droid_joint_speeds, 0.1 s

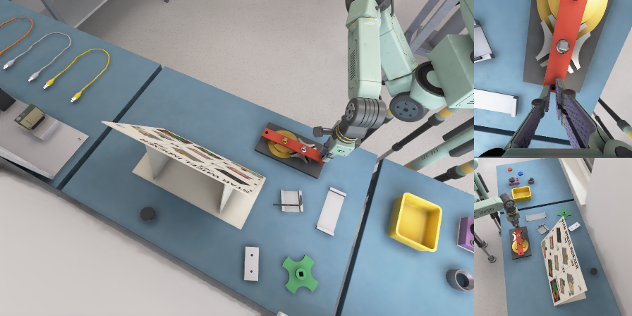R joints 44 125 -74 128 -53 80 99, 517 177 61, 0 0 -100, -24 -97 0, 9. Torso joints 567. Base. Camera 823 507 776, -1 -40 -92, -100 -2 2

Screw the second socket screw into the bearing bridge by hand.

[-0.08, -0.18, -0.02, 0.05, -0.18, 0.07, 0.18, 0.86, 0.031, 0.000, 0.000, 0.00]
